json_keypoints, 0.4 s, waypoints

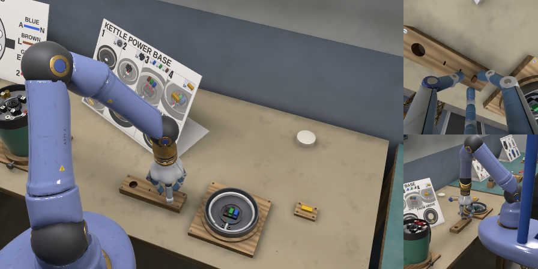R 397 -45 49, 0 0 -100, 10 -100 0, 30, tips 0 -23 146, 20 11 146, -20 12 146. Base. Camera -231 -458 1117, 60 30 -74, 45 -89 1
{"arm": {"points": [396.7, -44.4, 169.1, 394.4, -19.7, 49.1, 399.2, -69.6, 49.2], "thumb": [0.0, -22.9, 146.3], "index": [20.3, 11.2, 146.2], "middle": [-19.9, 11.7, 146.5]}, "base": [0.0, 0.0, 0.000]}

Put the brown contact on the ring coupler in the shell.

{"arm": {"points": [398.1, -44.5, 159.2, 395.9, -19.9, 39.1, 400.7, -69.7, 39.3], "index": [20.7, 11.6, 146.2], "middle": [-19.8, 11.5, 146.5]}}
